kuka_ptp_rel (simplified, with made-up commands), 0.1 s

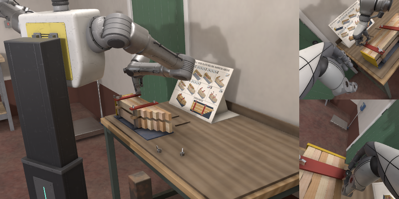R joints 53 26 -74 99 32 -57 45, 601 76 141, 0 0 -100, 70 71 0, 12, tips 16 30 123, 18 70 124, 7 47 80, -11 43 72. L joints 86 95 -102 127 105 -29 -10, 521 339 315, -7 -7 -100, -66 75 0, 40, tips 14 -23 135, 24 -79 136, 6 -79 135, -11 -79 132. Torso joints 888. Base. Camera -938 -1058 716, 78 54 -31, 54 -84 -8

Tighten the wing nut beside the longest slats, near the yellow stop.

R: PTP_REL {A1 -0.30, A2 -0.42, A3 0.25, A4 -0.11, A5 -0.91, A6 -1.18, A7 1.46}
R: GRIP(8.5)
L: GRIP(40.3)
